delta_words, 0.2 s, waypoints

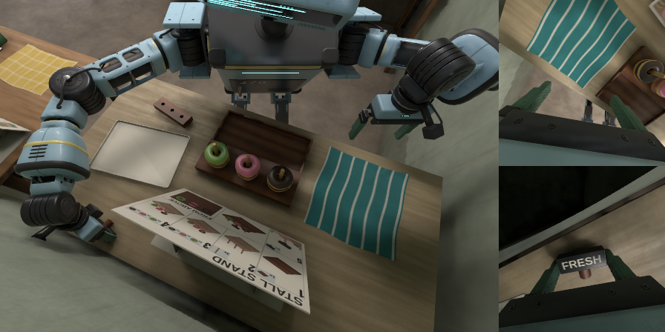R -442 693 111, -4 100 -4, -81 0 59, 79. L 329 484 317, 0 100 0, -100 0 -1, 110. Base. Camera 1509, 0 91 42, 100 0 0

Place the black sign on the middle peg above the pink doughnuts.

R up 6 away 1 close 6 L right 0
